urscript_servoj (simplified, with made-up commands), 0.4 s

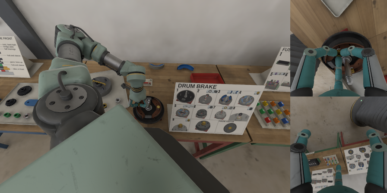R joints -10 122 25 109 -91 110 84, 362 -405 458, 0 0 -100, 0 100 0, 142, tips 0 -82 147, 71 41 147, -71 41 147. L joints 80 77 -113 135 -140 82 88, 287 349 98, 0 0 -100, 68 74 0, 12, tips 0 13 133, 11 -6 133, -14 -8 133. Torso joints 493. Base. Head 48 54. Camera 73 54 679, 39 44 -81, 74 -67 0
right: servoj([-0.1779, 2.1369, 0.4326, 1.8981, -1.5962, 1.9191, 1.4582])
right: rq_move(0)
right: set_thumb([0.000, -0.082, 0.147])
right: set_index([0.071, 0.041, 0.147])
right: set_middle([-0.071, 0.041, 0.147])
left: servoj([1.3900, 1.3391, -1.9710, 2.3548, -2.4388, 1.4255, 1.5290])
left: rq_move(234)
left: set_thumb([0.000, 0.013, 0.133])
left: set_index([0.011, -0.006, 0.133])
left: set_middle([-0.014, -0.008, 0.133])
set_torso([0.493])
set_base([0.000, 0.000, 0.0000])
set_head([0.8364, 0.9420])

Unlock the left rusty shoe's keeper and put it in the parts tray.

left: servoj([1.4018, 1.3470, -1.9640, 2.3656, -2.4306, 1.4420, 1.5190])
left: rq_move(255)
left: set_thumb([0.000, 0.005, 0.126])
left: set_index([-0.002, 0.000, 0.124])
left: set_middle([0.000, 0.000, 0.122])
set_base([0.000, 0.000, -0.0003])
